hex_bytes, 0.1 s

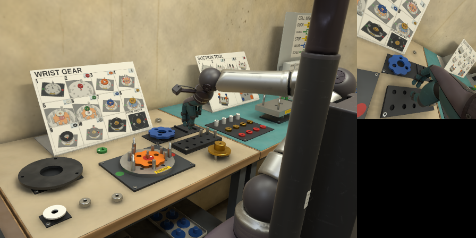R 57 404 1060, -2 100 6, -31 -7 95, 16, tips 15 31 124, 24 62 125, 6 62 125, -10 40 66, -21 39 60. Base. Camera 1338, 2 34 94, 100 -5 0

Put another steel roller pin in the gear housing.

74D85381D804801810D59800800800800800800800800800800800800800800800800800800
